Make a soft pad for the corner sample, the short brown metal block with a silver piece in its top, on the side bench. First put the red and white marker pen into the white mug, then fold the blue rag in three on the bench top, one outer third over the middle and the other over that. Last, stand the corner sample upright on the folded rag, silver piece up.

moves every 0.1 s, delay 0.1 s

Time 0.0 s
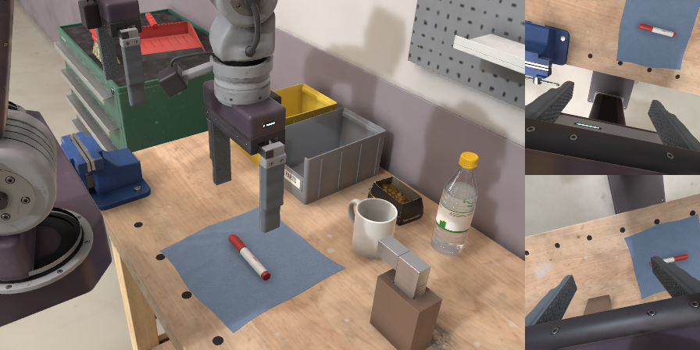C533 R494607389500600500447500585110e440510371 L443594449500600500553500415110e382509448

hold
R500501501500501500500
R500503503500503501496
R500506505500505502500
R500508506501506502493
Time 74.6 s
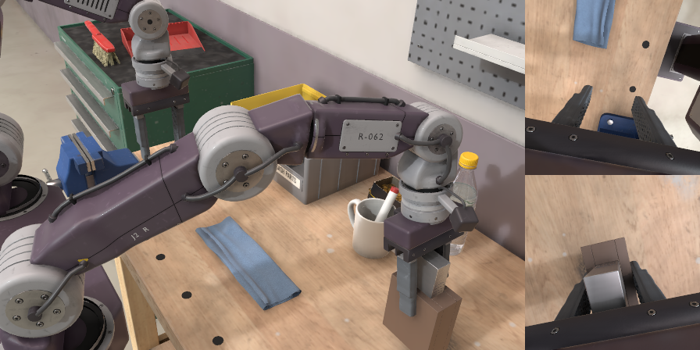C533 R559652387510598484416500446050e490584383 L451639472500600500415500447060e393551452

hold
hold
R496498502
R493497504
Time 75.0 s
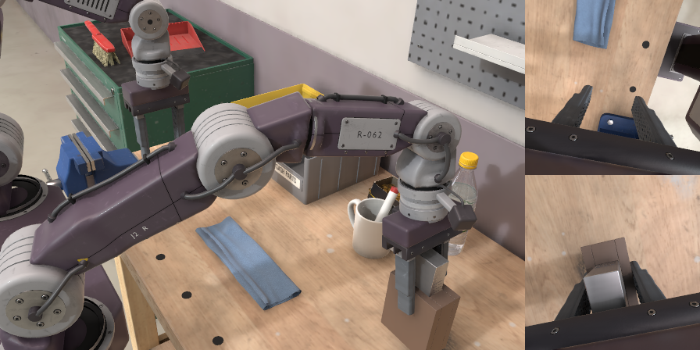C533 R559652388510598484416500446050e490584383 L451639472500600500415500447060e393551452

R489496506
R485496508
R482496510
R479497511
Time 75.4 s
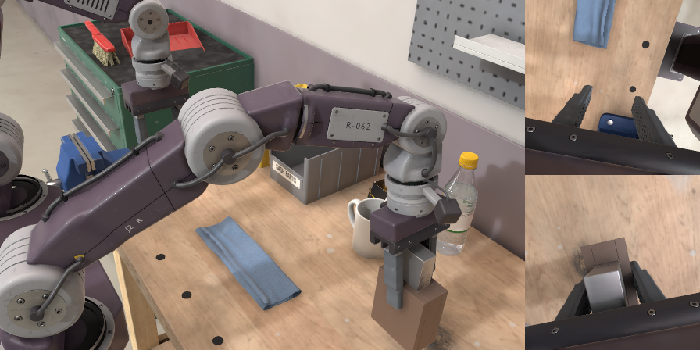C533 R554652390510598484416500446050e487579384 L451639472500600500415500447060e393551452

R476497514
R474496517
R472496518
R471496518
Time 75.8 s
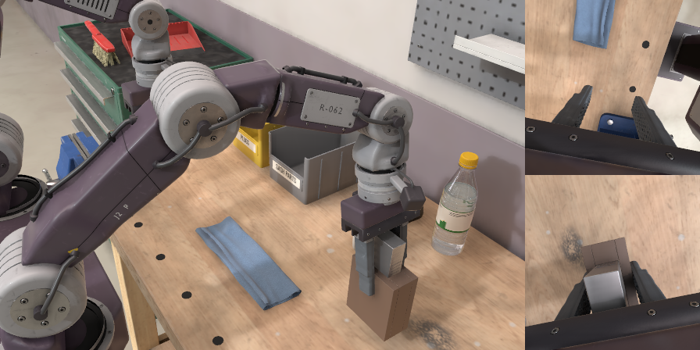C533 R545651397511598484416501446050e479572386 L451639472500600500415500447060e393551452

R471497517
R473498517
R473498517
R473497518
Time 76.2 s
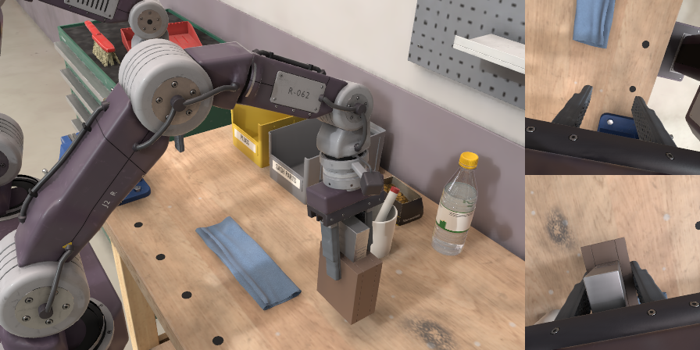C533 R533651405511598484416501446050e472566388 L451639472500600500415500447060e393551452

R473496519
R474496520
R475497521
R475498521
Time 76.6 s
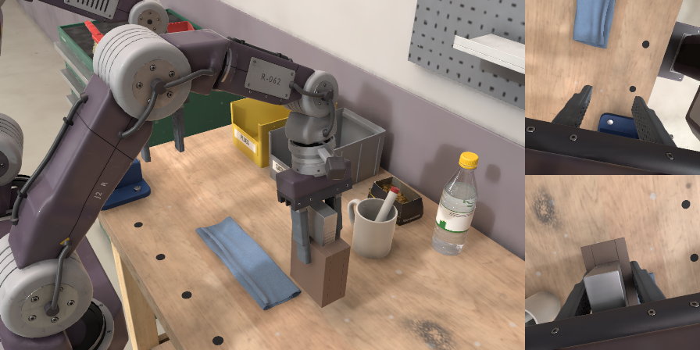C533 R522650413511598484416500446050e465562390 L451639472500600500415500447060e393551452

R474499521
R473498522
R471498523
R470499524
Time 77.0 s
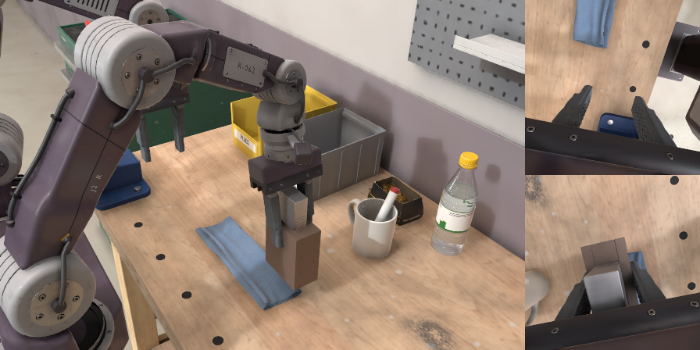C533 R511650423511598484416500446050e460561393 L451639472500600500415500447060e393551452

R472500524
R475501524
R478501523
R480501520
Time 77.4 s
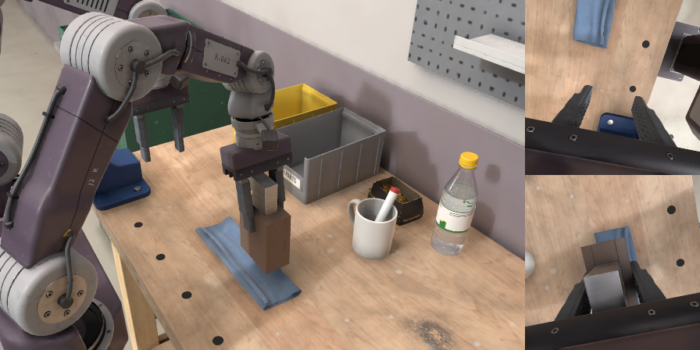C533 R500651433511598484416500446050e455561398 L451639472500600500415500447060e393551452

R484502515
R488503511
R492506508
R494510506
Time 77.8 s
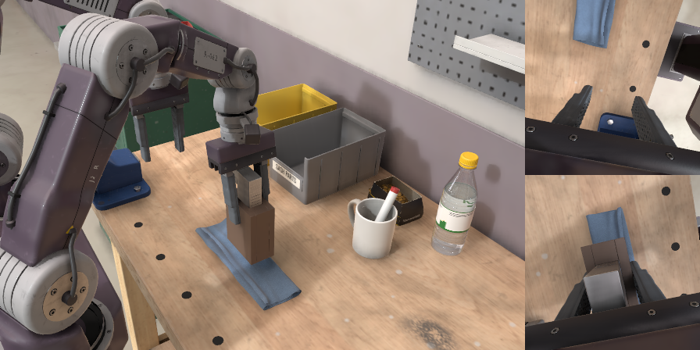C533 R494652440510598484416500446050e453562401 L451639472500600500415500447060e393551452

R495511503
R496508502
R498506501
R499505499
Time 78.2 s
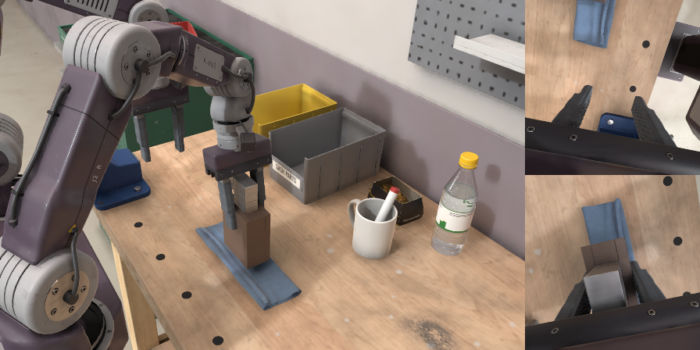C533 R492657442510598484416500446050e454563404 L451639472500600500415500447060e393551452

R499504499
R499504499
R499503499
R499503500
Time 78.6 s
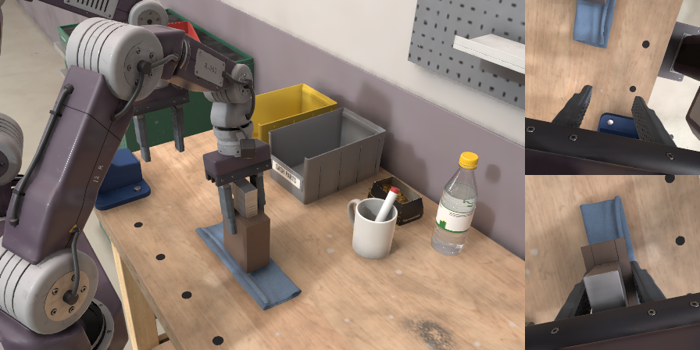C533 R492660442510598484416500446050e454564405 L451639472500600500415500447060e393551452

R499502500
R499502499
hold
hold
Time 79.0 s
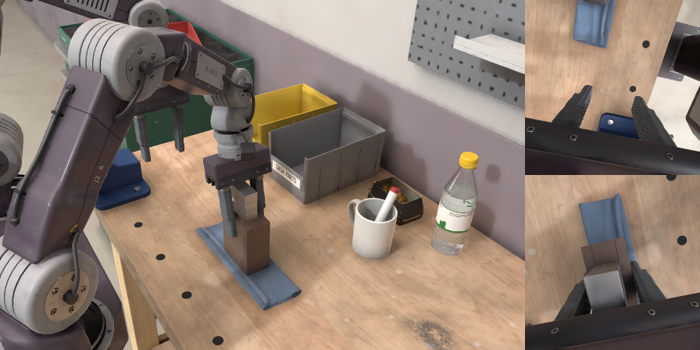C533 R492662442510598484416500446050e455565405 L451639472500600500415500447060e393551452

hold
hold
hold
R500498499
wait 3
R499499499
R499500499
R499501499
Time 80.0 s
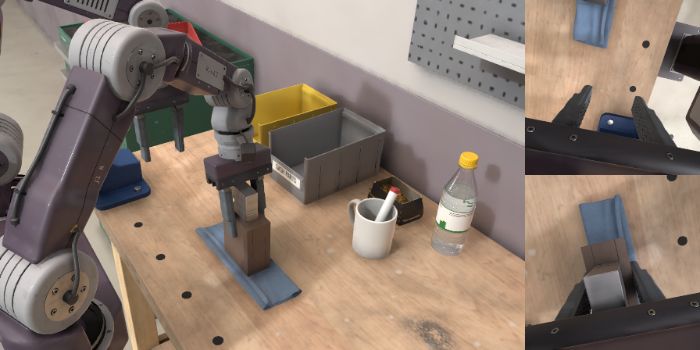C533 R493662442510598484416500446050e455565405 L451639472500600500415500447060e393551452

hold
R499499499
hold
hold
R499500499
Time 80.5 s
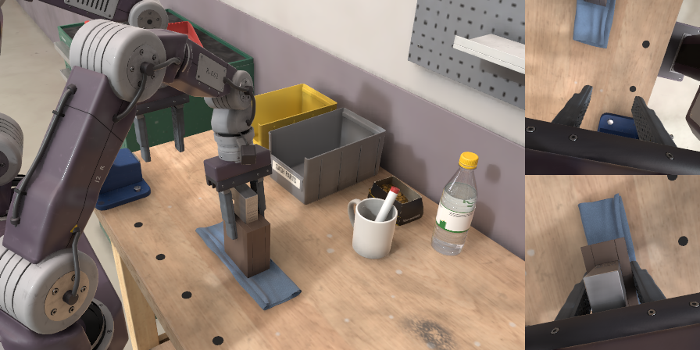C533 R493662441510598484416500446050e455565405 L451639472500600500415500447060e393551452

R499501499
hold
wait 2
R499500499500500500514
R499500499500500500505
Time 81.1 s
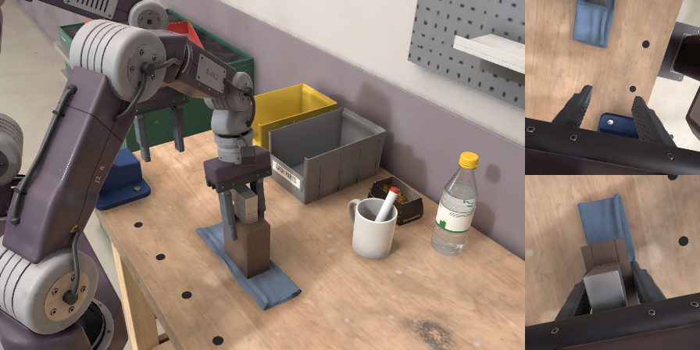C533 R493663441510598484416500446050e455565406 L451639472500600500415500447060e393551452

hold
hold
R500499500500500500520
hold
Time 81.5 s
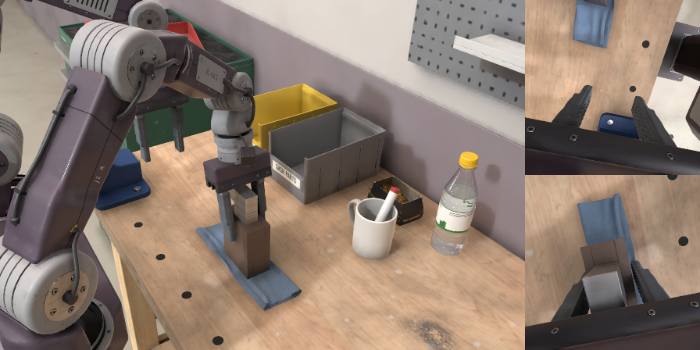C533 R492663441510598484416500446055e455565406 L451639472500600500415500447060e393551452

hold
hold
R499499499500500499503
R499496498
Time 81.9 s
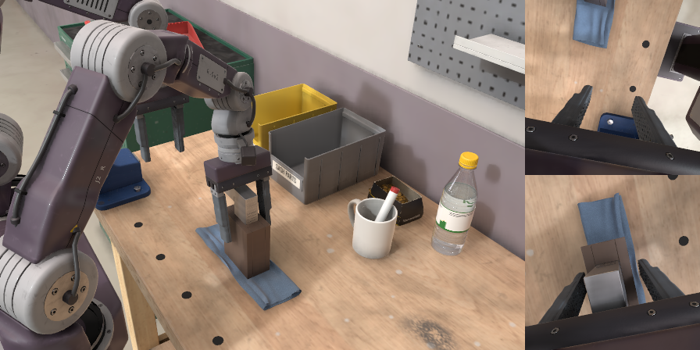C533 R493663441510598484416500446075e455565406 L451639472500600500415500447060e393551452

R500491498500500500506
R500487497
R500483497500500500509
R501478496
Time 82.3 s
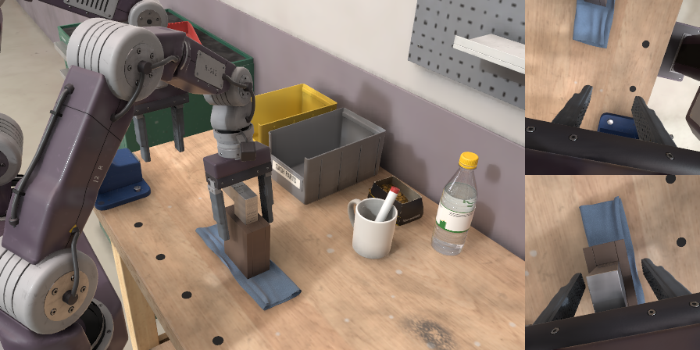C533 R493660441510598484416500446084e454564404 L451639472500600500415500447060e393551452

R502475495500500500503
R504473493
R506472491
R507471488
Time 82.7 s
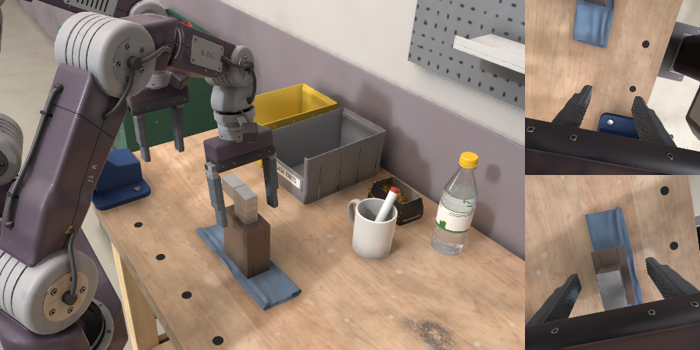C533 R494650439511598484416501446096e453561400 L451639472500600500415500447060e393551452

R508472486500500500503
R509474484
R510475483
R510478483
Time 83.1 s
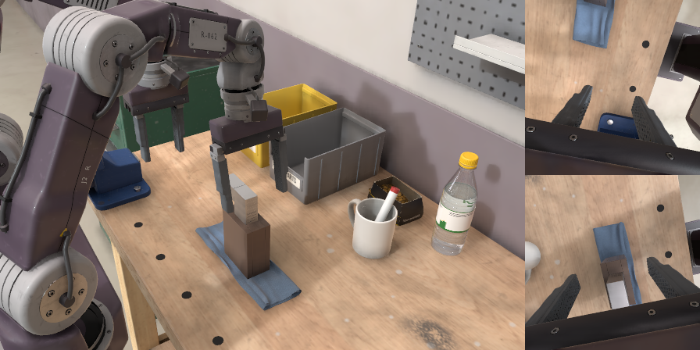C533 R498638433510598485416501446099e452558395 L451639472500600500415500447060e393551452

R509481482501501501500
R508483481502500502500
R506484479503500502500
R505485478504500502500
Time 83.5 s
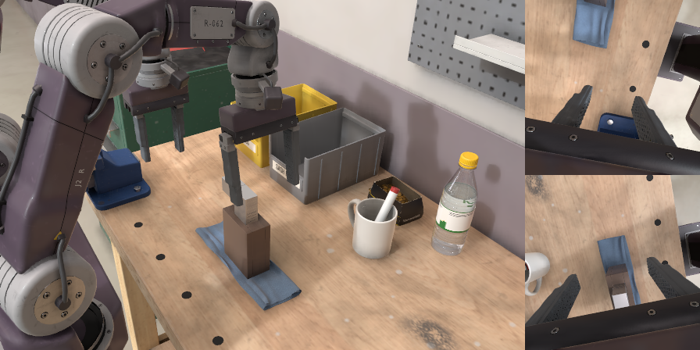C533 R502629426509599487416500446099e451556390 L451639472500600500415500447060e393551452

R504485476504500502500
R503486474504500503500
R502488472503500503500
R501490472503500502500
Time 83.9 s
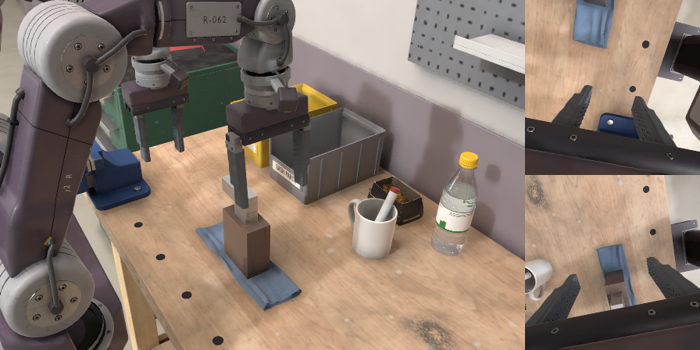C533 R504623416505600493416501446099e449553382 L451639472500600500415500447060e393551452

R501491473503500502500
R501493476503500502500
R501495480502500502500
R501497484
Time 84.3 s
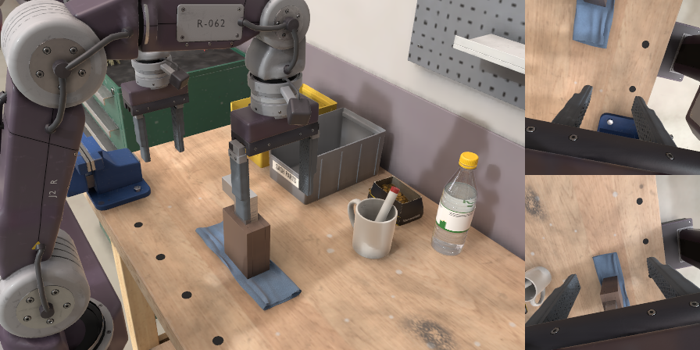C533 R505620404502600499416501446099e447552376 L451639472500600500415500447060e393551452

R501498489500501500500
R500499494500501500500
R499499498500500500500
hold
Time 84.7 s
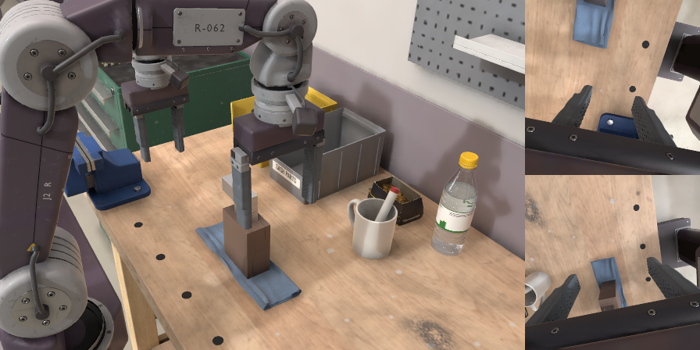C533 R505619399500600500415501447099e446551375 L451639472500600500415500447060e393551452

hold
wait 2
R500500501
hold
hold
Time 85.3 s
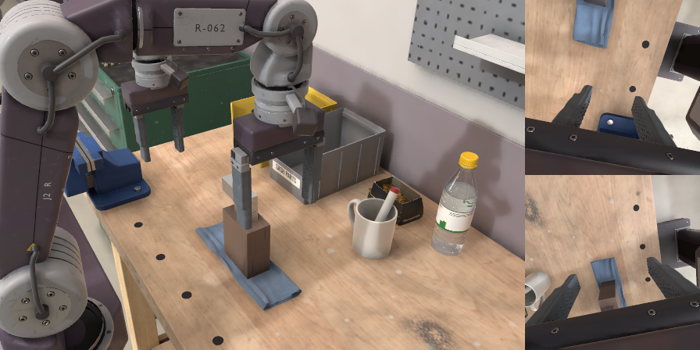C533 R505619400500600500416500446099e446551375 L451639472500600500415500447060e393551452

hold
hold
hold
hold
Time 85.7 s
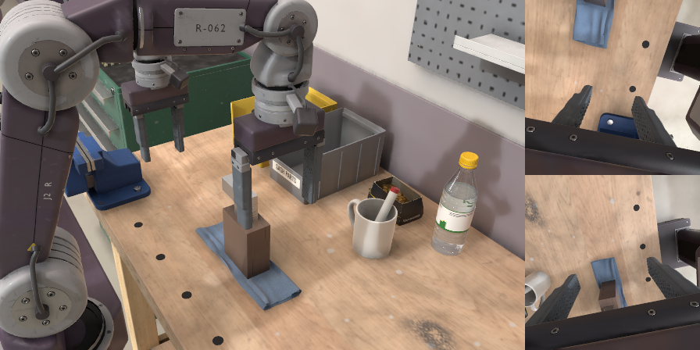C533 R505619400500600500416501446099e446552375 L451639472500600500415500447060e393551452

hold
hold
hold
hold
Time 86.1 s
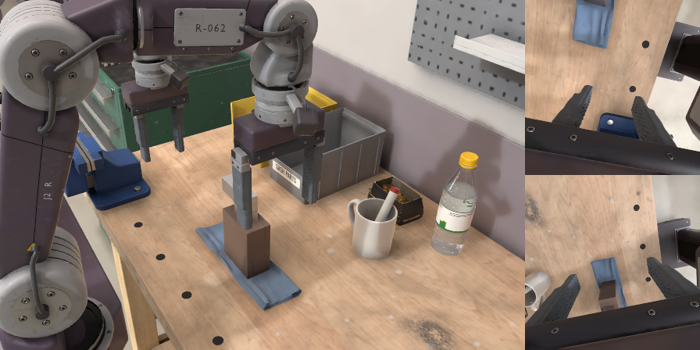C533 R505619400500600500416501446099e446552375 L451639472500600500415500447060e393551452

done
